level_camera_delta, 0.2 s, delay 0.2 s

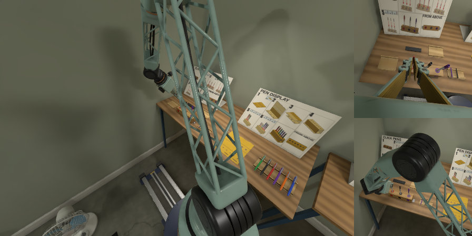R 16 514 824, 48 79 38, 63 0 -78, 4. Camera 684, 0 67 74, 100 0 0

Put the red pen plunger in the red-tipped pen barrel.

R500501500501500500515
